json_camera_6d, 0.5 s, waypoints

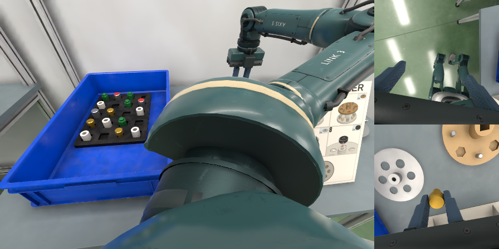R 200 -162 631, 1 72 69, 100 -7 5, 27. L -376 179 -99, 0 74 67, 31 -64 71, 110. Base. Head -72 42. Camera 474, 0 -74 -67
{"right": {"position": [0.200, -0.162, 0.631], "rotation": [-0.085, -0.688, 0.721, 0.996, -0.066, 0.054], "gripper": 0.027}, "left": {"position": [-0.376, 0.179, -0.099], "rotation": [-0.951, -0.205, 0.231, 0.308, -0.637, 0.706], "gripper": 0.110}, "base": [0.000, 0.000, 0.000], "head": [-1.257, 0.733]}

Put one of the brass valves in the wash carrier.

{"right": {"position": [0.199, -0.163, 0.630], "rotation": [-0.085, -0.688, 0.721, 0.996, -0.067, 0.054], "gripper": 0.001}, "left": {"position": [-0.376, 0.180, -0.099], "rotation": [-0.951, -0.205, 0.230, 0.308, -0.638, 0.706], "gripper": 0.110}, "base": [-0.111, -0.023, -0.166], "head": [-1.255, 0.733]}
